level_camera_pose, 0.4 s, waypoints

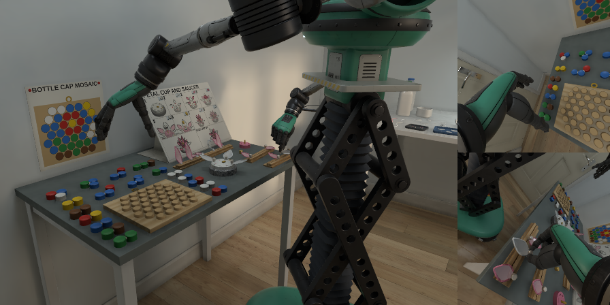R 218 427 1312, -16 98 11, -53 1 -85, 1, tips 15 35 125, 16 58 126, 6 44 67, -10 41 60, -22 40 54. L -250 230 814, 0 100 0, 99 0 11, 96, tips 15 12 123, 21 -106 124, 4 -106 125, -13 -107 122, -28 -104 102. Base. Camera 476, 0 32 95, 100 -1 0
R555607578484598511447501415001t500500500i500500500m500500500r500500500l500500500 L438557453500600500599500511096t500500500i500500500m500500500r500500500l500500500 B500500500

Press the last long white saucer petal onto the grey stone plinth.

R556582568484598511447501415000t501507498i501494498l501500501
